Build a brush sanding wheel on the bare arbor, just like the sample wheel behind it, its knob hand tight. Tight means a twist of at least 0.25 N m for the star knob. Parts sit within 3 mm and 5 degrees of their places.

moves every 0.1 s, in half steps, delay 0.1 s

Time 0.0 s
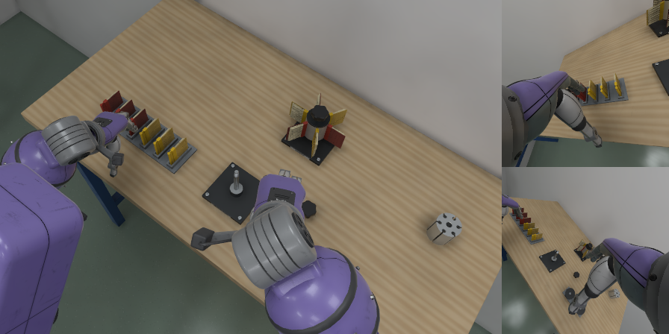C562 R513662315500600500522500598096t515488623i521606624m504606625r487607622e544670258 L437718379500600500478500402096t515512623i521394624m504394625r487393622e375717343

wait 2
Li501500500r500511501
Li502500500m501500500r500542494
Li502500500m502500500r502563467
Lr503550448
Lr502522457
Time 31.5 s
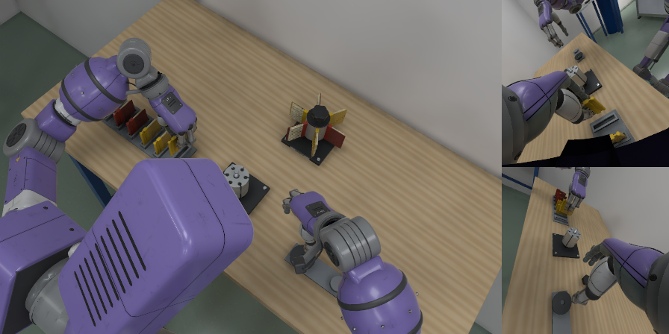C562 R536714329500600502464498593073t515503625i524591625m506591625r490540566e570701245 L470723389502600503421500562002t515463624i524446625m507446625r490460561e395709376

R520498481 L592458460517500486500
L592464460519500485500i498507498r500499497
R500500500 L592466460519500485500
L592466460517500484500
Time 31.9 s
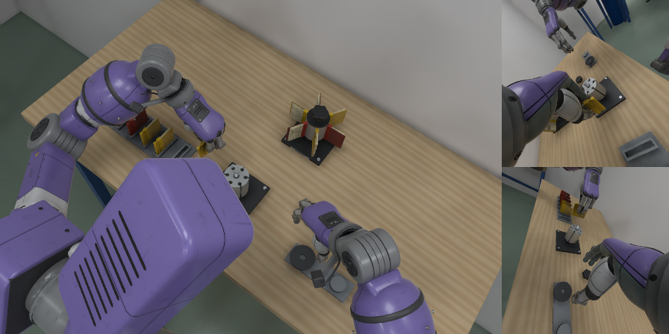C562 R538713326499600502462498592073t515503625i524591626m506591625r490540566e570700242 L490715382512598517421499561002t515463624i524446626m507446626r490459557e408709379

L593464459517500484500i498507497r500499499
L576482467516500488500
L547510480
L523524489504500496500
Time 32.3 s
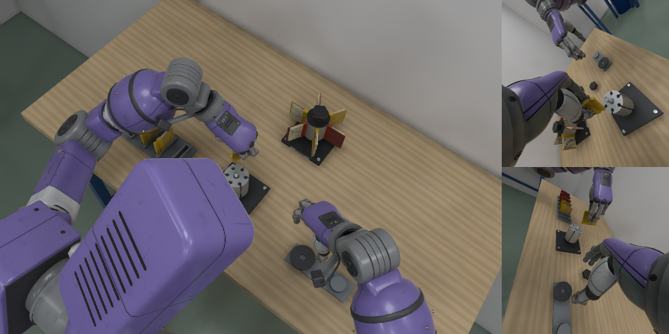C562 R538713326499600502462498593073t515503625i524591626m506591625r490540566e570700242 L505712375519594526421499561002t515463624i524446626m507446625r490458556e420709380

hold
L501504499
hold
hold
L500506503497502494500
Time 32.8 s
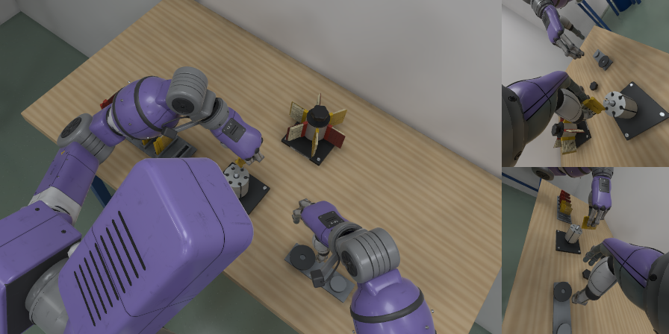C562 R538713326499600502462498593073t515503625i524591626m506591625r490540566e570700242 L506714375521594527421500561002t515463624i524446626m507446625r490458556e420710379

L501512504496502493500
L503514503497500494500e486508497
L501510501
L499508499
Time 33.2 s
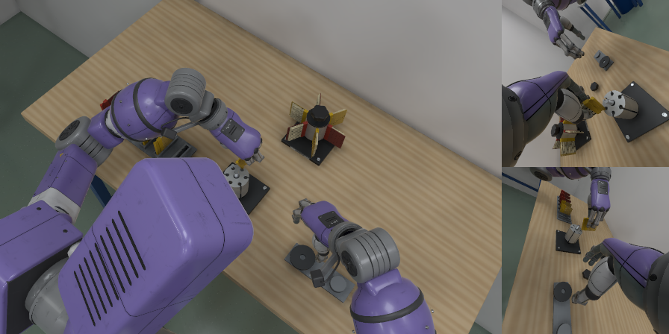C562 R538713326499600502462498593073t515503625i524591626m506591625r490540566e570700242 L507716375524594525421504562002t515463624i524446626m507446625r490458556e418712378

L499506496
L500506497
L500506500
hold
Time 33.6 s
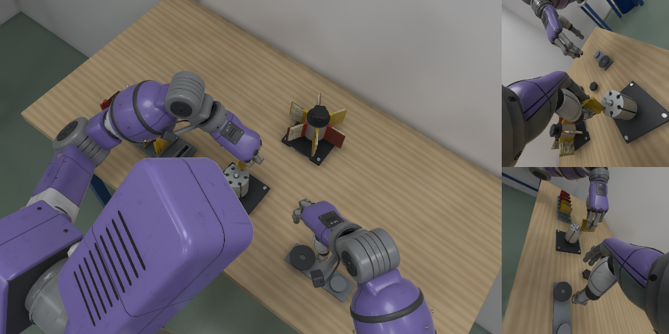C562 R538713326499600502462498593073t515503625i524591626m506591625r490540566e570700242 L507717375524594525421504562002t515463624i524446626m507446625r490458556e417713378

hold
hold
L504504504493500507500
L508508509483500514500
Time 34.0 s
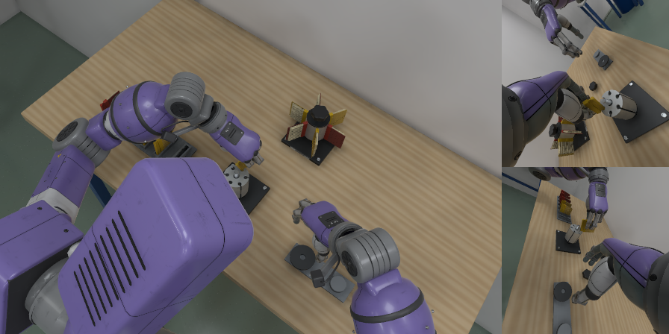C562 R538713326499600502462498593073t515503625i524591626m506591625r490540566e570700242 L507718375524594525421504562002t515463624i524446626m507446625r490458556e418712378

L510510510478500518500
L510510510480500519500t503487496i499506498r500499499
L510514510481500518500
L508520509480500516500
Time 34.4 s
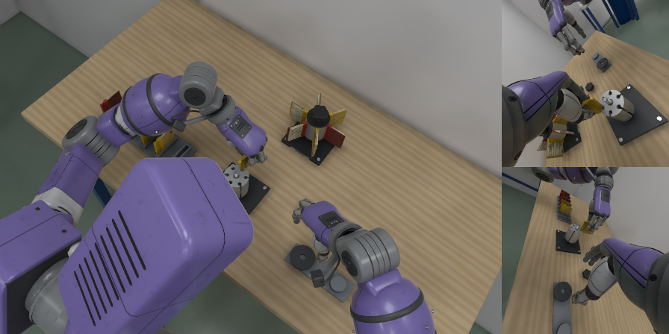C562 R538713326499600502462498593073t515503625i524591626m506591625r490540566e570700242 L508720376512599511421503561002t516463624i524445626m507446626r490457556e425710379

L505528509483500514500
L504534507490500510500
L503544503496500504500
L501550501499498501500
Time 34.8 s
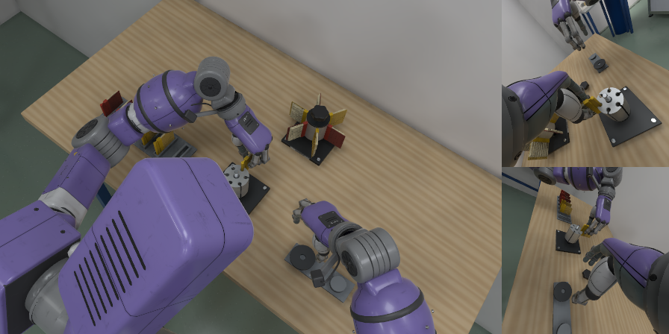C562 R538713326499600502462498593073t515503625i524591626m506591625r490540566e570700242 L509726378503600500421502561002t516463624i525445626m507446626r490457555e428712378

L496542504500486500500
L490524507501474499500
L486510508501460499500
L481502509500450500500t499489496i498507497
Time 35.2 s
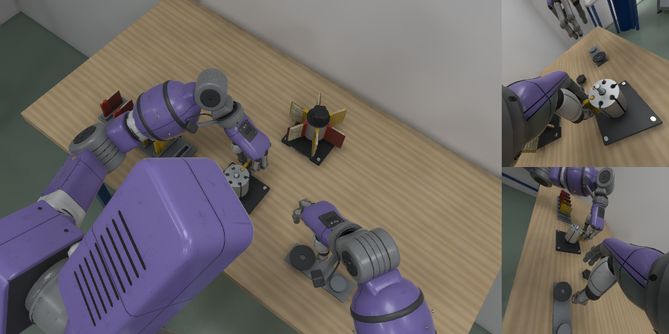C562 R538713326499600502462498593073t515503625i524591626m506591625r490540566e570700242 L508733378503600501414502551000t517460624i524447625m507448625r490457555e422716376

L479500509500444500500
L477500508500444500500
L476500504499446499500i498506498m499506497
L474502502499446499500
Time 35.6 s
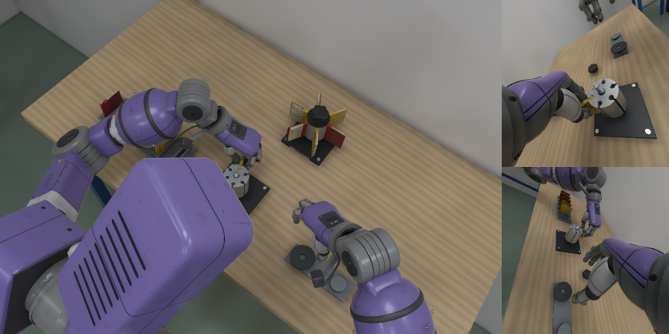C562 R538713326499600502462498593073t515503625i524591626m506591625r490540566e570700242 L504733380503600502401502514000t515459623i524448625m507447625r490457555e412718376

L476502501500444500500
L476502498499444501500
L479502495499446501500
L480502494499452501500m499505498
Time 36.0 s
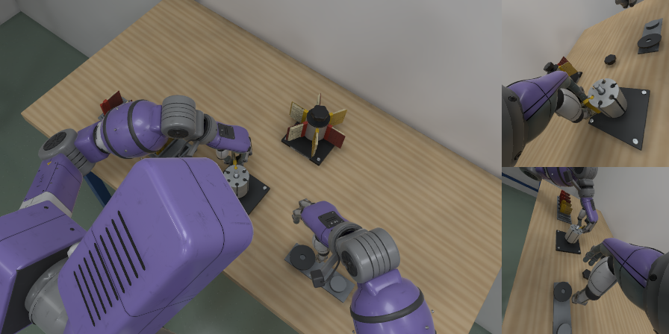C562 R538713326499600502462498593073t515503625i524591626m506591625r490540566e570700242 L498733380502600502404503474000t515459623i523448625m507448625r490457555e407719375

L487500495499470501500t501495498i500501499m499501498r500501502
Lt500505500i501492500m500494499r500503506
L501500499t500512501i501488500m500488500r500501507
Lt500513501i500488500m500489501r500500507e500492506
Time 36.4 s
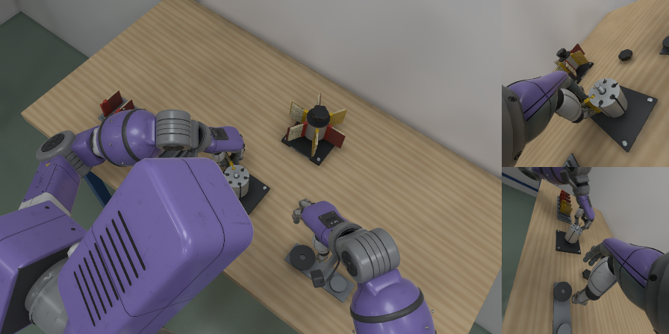C562 R538713326499600502462498593073t515503625i524591626m506591625r490540566e570700242 L496733380502600502410502457003t515461623i524444625m506443624r490459559e407720374

Lt500508501r500501505
Li500498500
L500494500
L500472500
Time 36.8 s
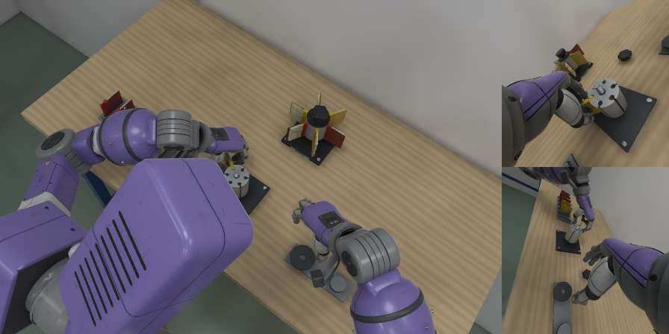C562 R538713326499600502462498593073t515503625i524591626m506591625r490540566e570700242 L496733380501600502410502457022t515472624i524435625m506434625r490460566e407719375

L499446501
L487426507
L476422512500502500500
L461446520500518500500
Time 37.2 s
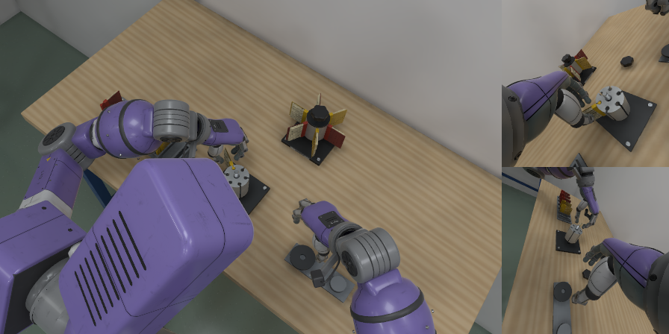C562 R538713326499600502462498593073t515503625i524591626m506591625r490540566e570700242 L495722380502600502410502457022t515472624i524435625m506434625r490460566e408712378

L448472527499534501500
L428498540499544501500
L414510551499550501500
L404514558500552500500
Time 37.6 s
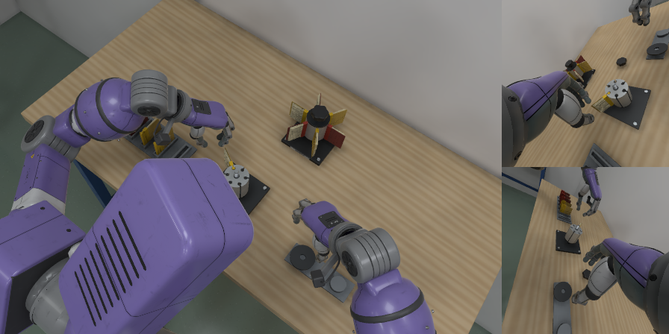C562 R538713326499600502462498593073t515503625i524591626m506591625r490540566e570700242 L482717387501600501402502481022t515472624i524435625m506434625r490460566e394709376

L405516557500552500500
L404516558499554501500
L404516558500554503500
L401516558500554503500
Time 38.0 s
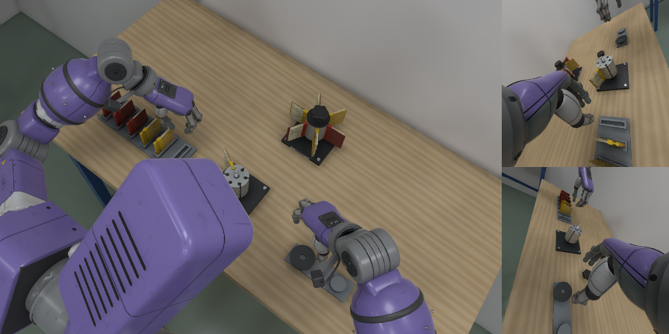C562 R538713326499600502462498593073t515503625i524591626m506591625r490540566e570700242 L463720399502600500402502518022t515472624i524435625m506434625r490460566e384707373

L404516555500552503500
L412516550500552503500
L428520543500548503500e511474512
L448532530500532503500e497472506
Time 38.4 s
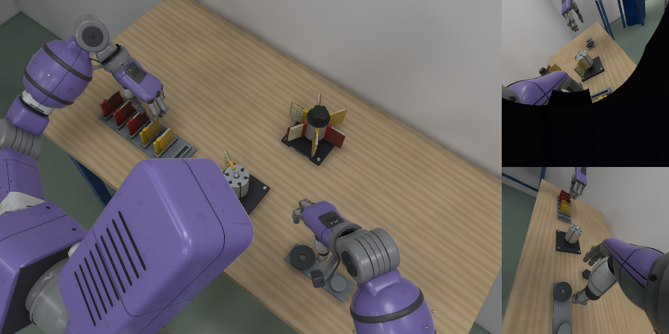C562 R538713326499600502462498593073t515503625i524591626m506591625r490540566e570700242 L444723410502600499415502552022t515472624i524435625m506434625r490460566e384704374

L463546519501514504500e486484497
L481560509
L494564505
L503554500
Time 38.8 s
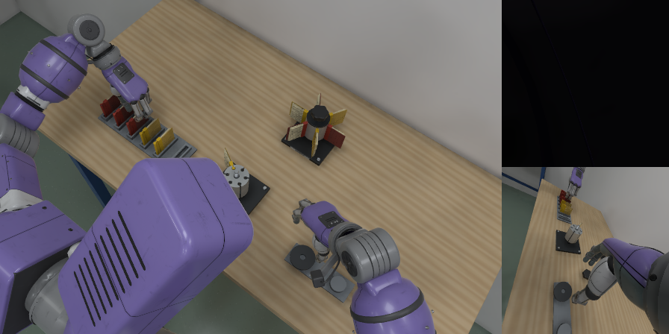C562 R538713326499600502462498593073t515503625i524591626m506591625r490540566e570700242 L437733413500600499421501561022t515472624i524435625m506434625r490460566e382703373

L503540500
L501522499
hold
hold
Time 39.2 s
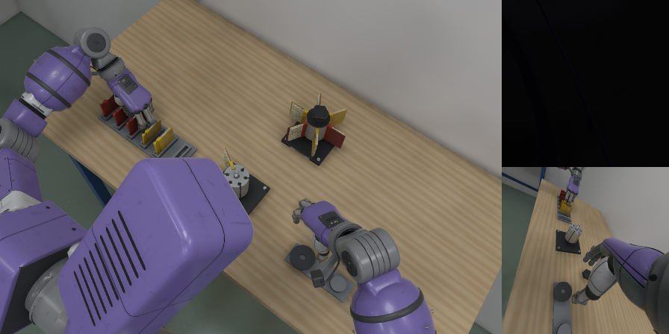C562 R538713326499600502462498593073t515503625i524591626m506591625r490540566e570700242 L438740413500600499420501561021t515472624i524435625m506436625r490460566e382705372

hold
L500502497t500494500i500503501m500504501
L500504497501502501500
L500504497t500495500i500505500m500505500
Lt500495500i500506500m500506500
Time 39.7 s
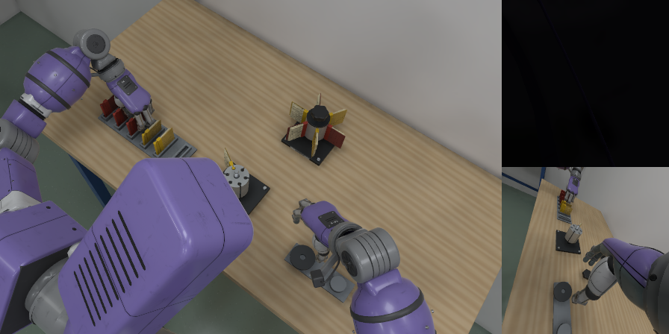C562 R538713326499600502462498593073t515503625i524591626m506591625r490540566e570700242 L438741413500600500421500561013t515467624i524438626m506440626r490460566e381705372

Lt500496500i500506500m500506500
Lt500495500i500506500m500505500
L500496500t499500500i500507500m500501500
L500492500t500497499i499502499m500502499
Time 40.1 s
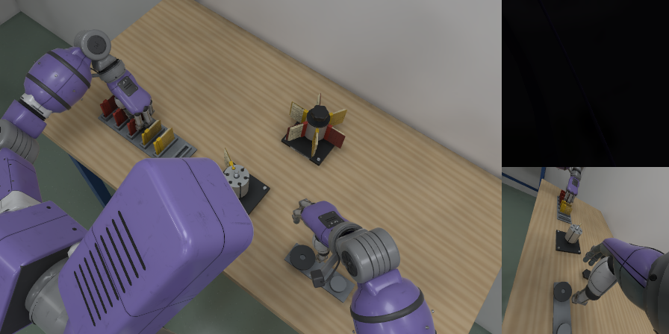C562 R538713326499600502462498593073t515503625i524591626m506591625r490540566e570700242 L438741413500600500421500561005t515464625i524444626m506445626r490460566e381705372

L500478500t501491497i498503498m500504498r500499499
L500458500t502485495i498504497m500506497r500500497
L501434499t502485495i499506498m500506497r500500497
L509422495m500507497r500500497
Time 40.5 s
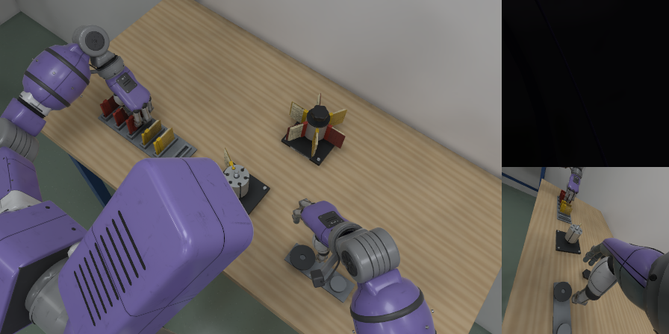C562 R538713326499600502462498593073t515503625i524591626m506591625r490540566e570700242 L438735413500600500421500561003t515463624i524444626m506446626r490460564e382703373

L532428481503500497500t501487496r500500497
L556442469506500495500i498507497r500500497
L578464457509502492500r500499497e511500506
L589478449510502490500e514504506
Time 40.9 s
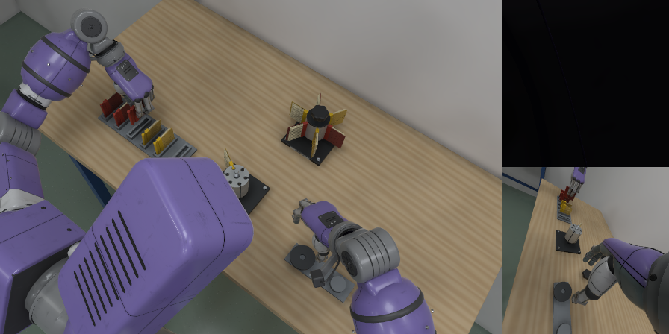C562 R538713326499600502462498593073t515503625i524591626m506591625r490540566e570700242 L446721409502600503421500561002t515463624i524445626m507446626r490460560e385701375

L595488443509502489500r500499497
L598488443509502489500
L595488446509502489500
L592486446509502489500r500499499
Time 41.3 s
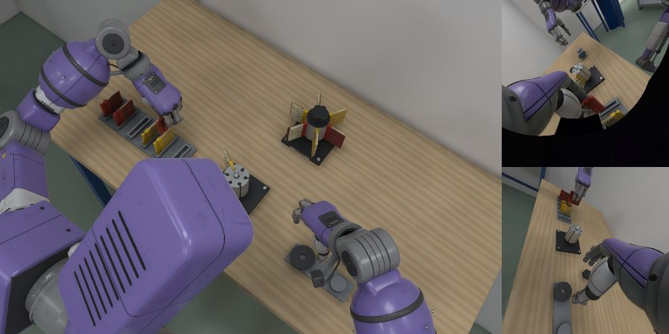C562 R538713326499600502462498593073t515503625i524591626m506591625r490540566e570700242 L465718397509599510422500563002t515463624i523445625m507446626r490458557e391704377

L591488445509500489500
L592490446510500488500
L595490446512502489500
L593488447510502490500
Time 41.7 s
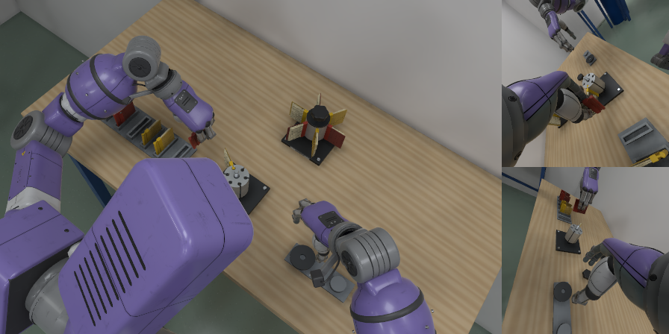C562 R538713326499600502462498593073t515503625i524591626m506591625r490540566e570700242 L485715386516597517422502563002t515463624i523445625m507446626r490458556e403707379

L591488447509502489500
L588488450509502489500
L565498464507502493500e547500503
L540508478504500496500
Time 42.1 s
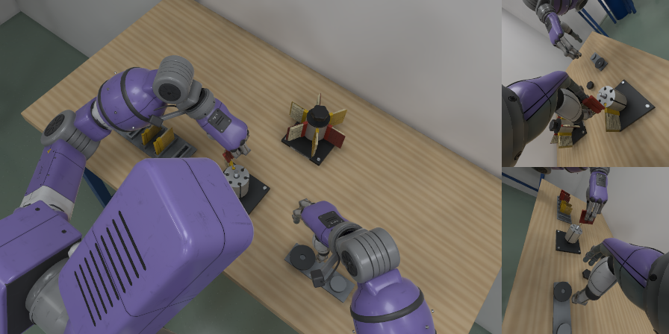C562 R538713326499600502462498593073t515503625i524591626m506591625r490540566e570700242 L504713376523595524423502564002t515463624i523445625m507446626r490458556e416708380

L517508492
hold
hold
L499506501502506496500
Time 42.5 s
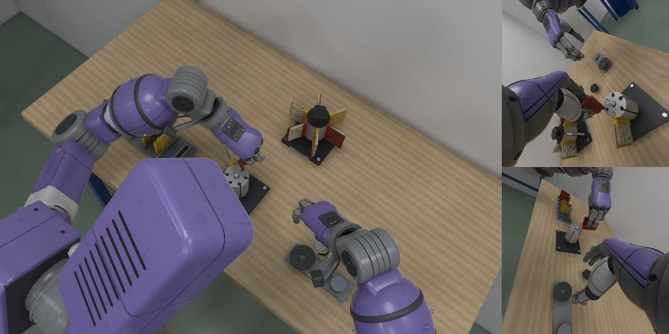C562 R538713326499600502462498593073t515503625i524591626m506591625r490540566e570700242 L507714374524594525423502564002t515463624i523445625m507446626r490458556e418708380

L500514503502510493500
L500516503i499506498m499507496r500499500
L500512500
L499506499
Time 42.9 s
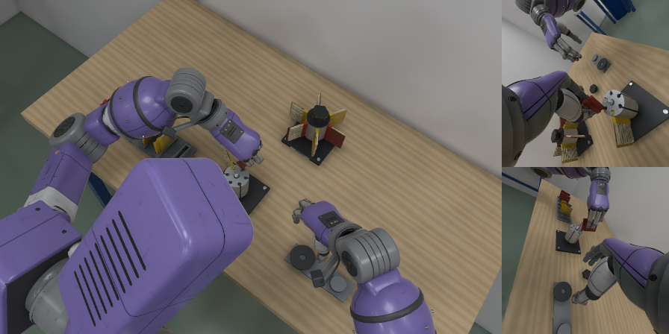C562 R538713326499600502462498593073t515503625i524591626m506591625r490540566e570700242 L507717375528593524426504568002t515463624i524445626m507446625r490457556e416710379

L499506499
L500506500
L503506500
hold
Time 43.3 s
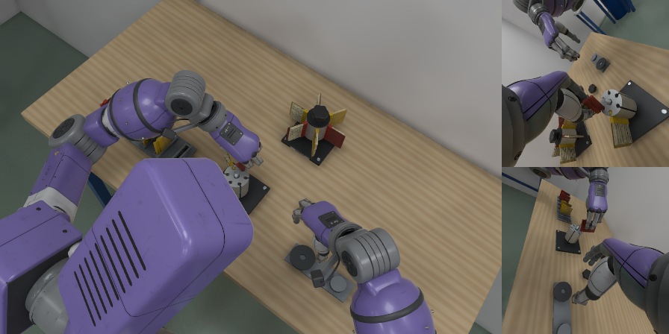C562 R538713326499600502462498593073t515503625i524591626m506591625r490540566e570700242 L507718375528593524426504568002t515463624i524445626m507446625r490457556e416711379

hold
hold
L504504504491500508500
L507508510483502514500
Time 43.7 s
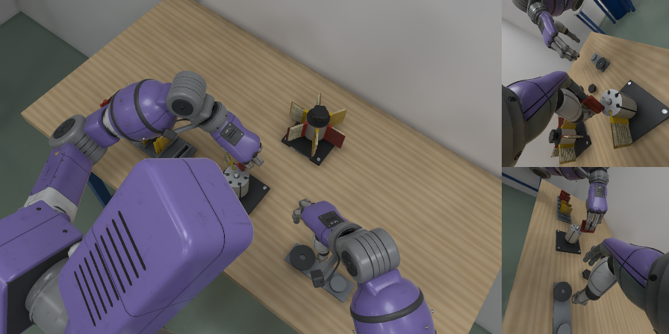C562 R538713326499600502462498593073t515503625i524591626m506591625r490540566e570700242 L507718375527593524426504568002t515463624i524445626m507446625r490457556e417711379

L508510512478502518500
L508510512477500519500
L510514510478500521500
L510520510481500518500
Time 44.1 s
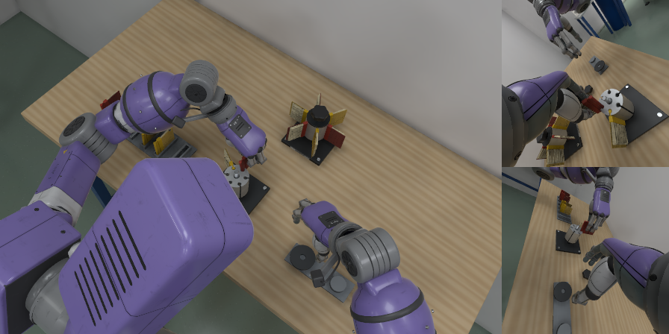C562 R538713326499600502462498593073t515503625i524591626m506591625r490540566e570700242 L509720376515599508426505567002t515463624i524445626m507446625r490457556e424709379

L507530507485500514500
L503538506491500508500
L500546503496498504500
L499548501500496500500
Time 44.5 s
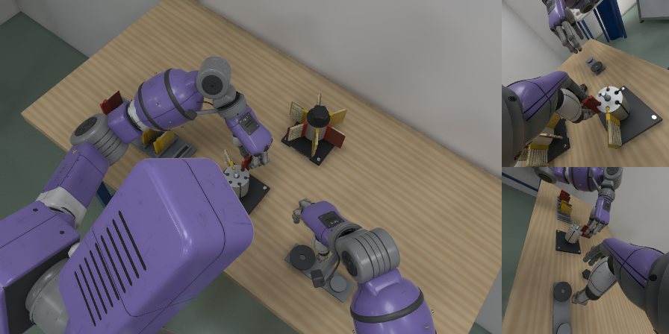C562 R538713326499600502462498593073t515503625i524591626m506591625r490540566e570700242 L509727377506600499426505567002t515463624i524445626m507446625r490457556e427711378

L493538504500482500500
L488520508500466500500
L483508511499452499500i499507497m499507497
L478504512499446499500
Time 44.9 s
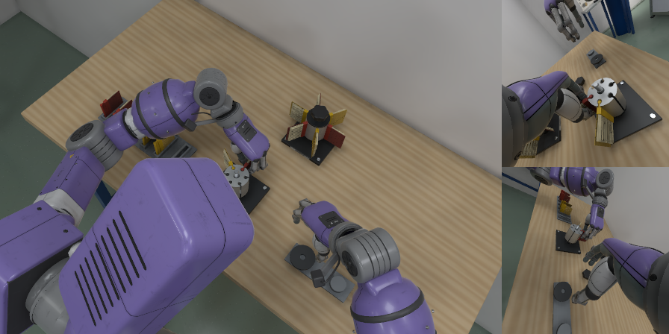C562 R538713326499600502462498593073t515503625i524591626m506591625r490540566e570700242 L508733378506600499416505554000t516459624i523446625m506448624r490457556e420715377

L477502511500442500500
L477500508500444500500
L476500504500444500500e451496497
L474500502500442500500
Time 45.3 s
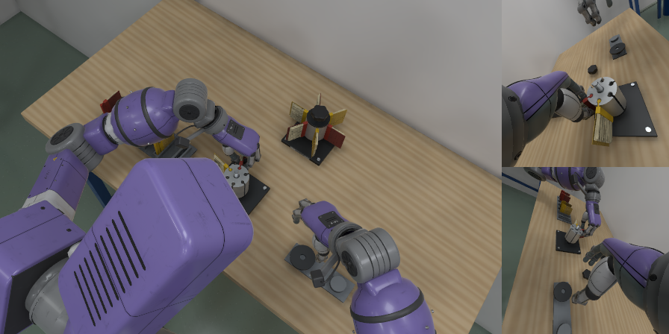C562 R538713326499600502462498593073t515503625i524591626m506591625r490540566e570700242 L503734380506600501401506516000t516459624i524447625m506448625r490457556e409716377

L476500498500442500500
L476502495500444500500
L478502494500446500500
L479502492497450500500t500492497i499504499m500504498
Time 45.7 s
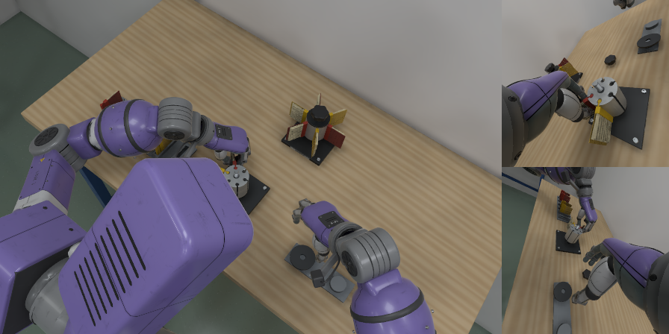C562 R538713326499600502462498593073t515503625i524591626m506591625r490540566e570700242 L498734380505600504403506475000t516459624i524447624m506448625r490457556e403716376

L489502494497470500500t500498499i500501500m500501499r500501501
L496500496499488501500t500502500i500498500m500497500r500501502
Lt500504500i500496500m500495500r500501503
Lt500504500i500496500m500495500
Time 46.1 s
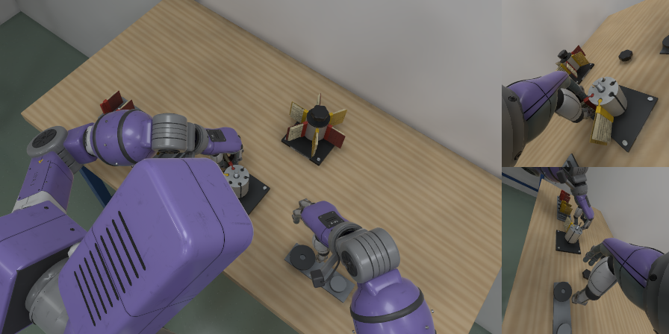C562 R538713326499600502462498593073t515503625i524591626m506591625r490540566e570700242 L495733379504600504410506457000t516460623i524446625m506445625r490458557e403717375

Lt500505500i500496500m500495500r500500501
Lt500508501i500492500m500493500r500501503
Lm500494500r500501504
Lt499505500r500501505
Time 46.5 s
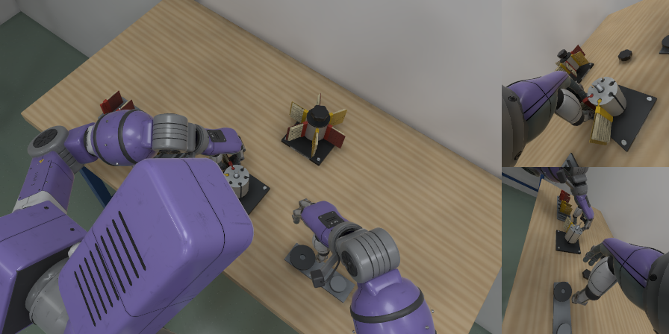C562 R538713326499600502462498593073t515503625i524591626m506591625r490540566e570700242 L496734379504600504410505457015t516468624i524438625m506438625r490459561e403717375

L500494500t499503500r500501504
L500470500
L497442500
L490418504r500500501
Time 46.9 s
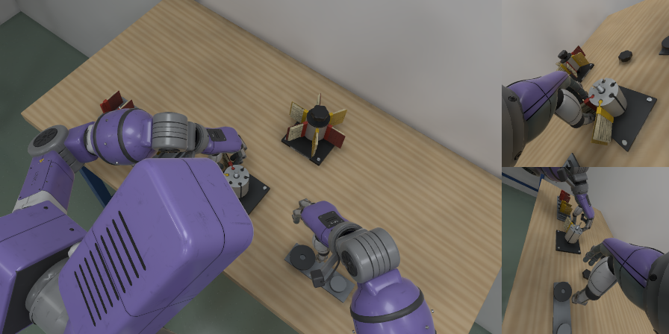C562 R538713326499600502462498593073t515503625i524591626m506591625r490540566e570700242 L495730379504600504410505457021t515471624i524435625m506435625r490460565e405714377

L481414509500502500500
L470436515501516501500
L461466520500530503500
L453492526499544501500
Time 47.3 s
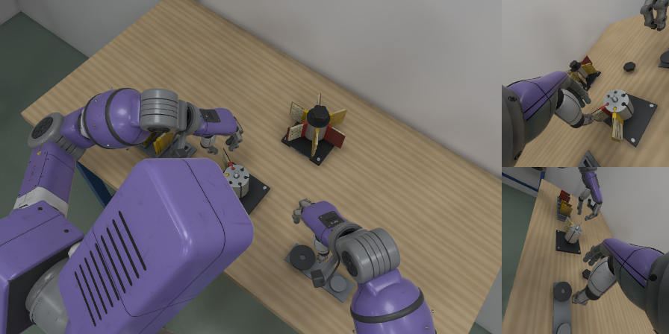C562 R538713326499600502462498593073t515503625i524591626m506591625r490540566e570700242 L491715381504600505407505464021t515472624i524435625m506435625r490460566e402707379

L445508530497554503500
L438524534498560504500
L430532536500560503500
L427536539500560503500
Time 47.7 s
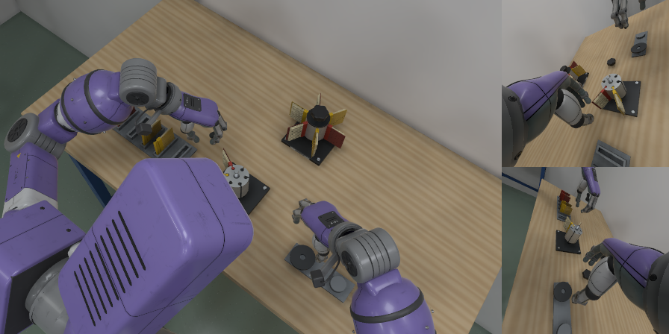C562 R538713326499600502462498593073t515503625i524591626m506591625r490540566e570700242 L479717388503600502400503501021t515472624i524435625m506435625r490460566e390707375

L424534539498560504500
L428534538498560504500
L434532535500558503500
L444534528500548503500
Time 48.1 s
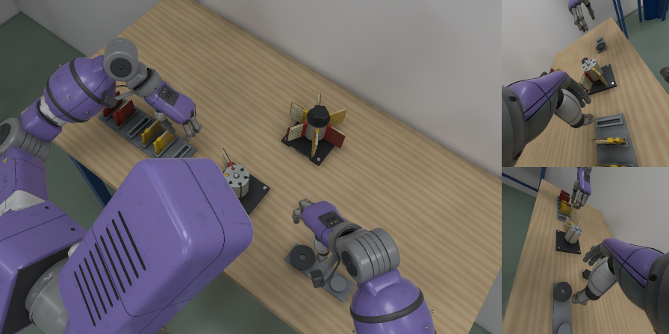C562 R538713326499600502462498593073t515503625i524591626m506591625r490540566e570700242 L464724395502600500410502543021t515472624i524435625m506435625r490460566e387707374

L457536521501536504500
L476550512501520504500
L489560505
L496556501
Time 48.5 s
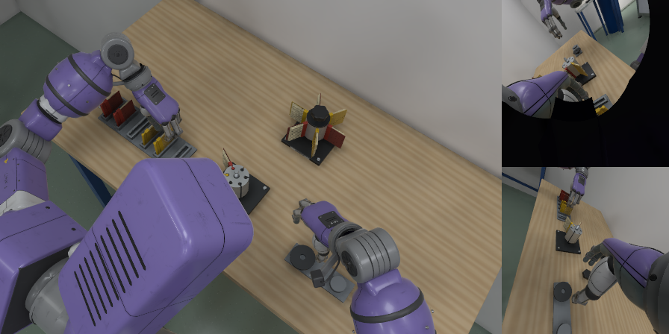C562 R538713326499600502462498593073t515503625i524591626m506591625r490540566e570700242 L456733399501600500421501561021t515472624i524435625m506435625r490460566e386710373

L499542501
L500522500
L501508499
hold
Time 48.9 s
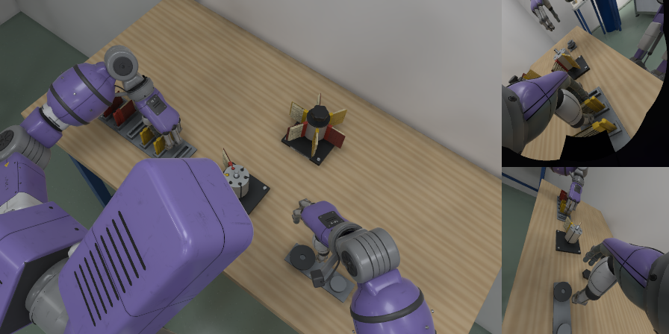C562 R538713326499600502462498593073t515503625i524591626m506591625r490540566e570700242 L456740399500600500421500561021t515472624i524435625m506435625r490460566e385711372

L500500500
hold
hold
hold
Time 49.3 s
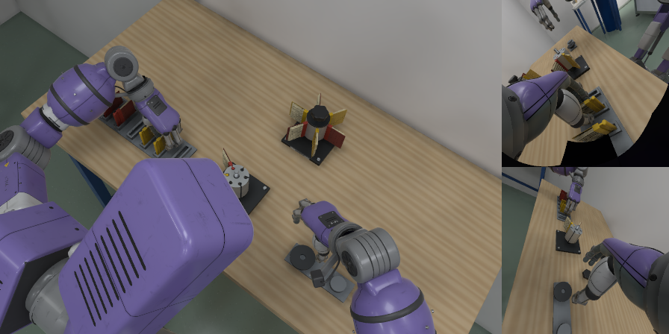C562 R538713326499600502462498593073t515503625i524591626m506591625r490540566e570700242 L456740399500600500421500561021t515472624i524435625m506435625r490460566e385711372

hold
Lt500499500m500501500
L500502500499500501500t500495500i500503500m500505500
hold
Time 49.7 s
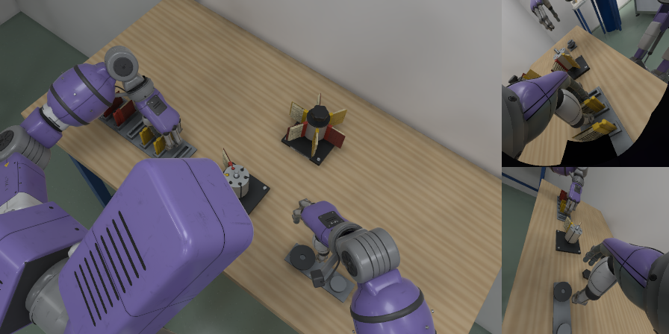C562 R538713326499600502462498593073t515503625i524591626m506591625r490540566e570700242 L456740399500600500421500561019t515470624i524436625m506437625r490460566e386711372

Lt500496500i500503500m500505500
Lt500496500i500503500m500505500
L499498499t500496500i500503500m500505500
L499496499t500496500i500503500m500505500
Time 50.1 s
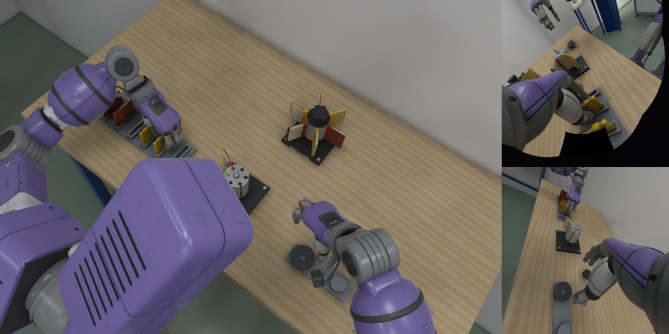C562 R538713326499600502462498593073t515503625i524591626m506591625r490540566e570700242 L456740399500600500421500561008t515465624i524440625m506443625r490460566e386711372

L500492500t500496500i500504500m500505500
L501478499t500501500m500501500
L503460500i500504500m500500499
L504438499i500504500
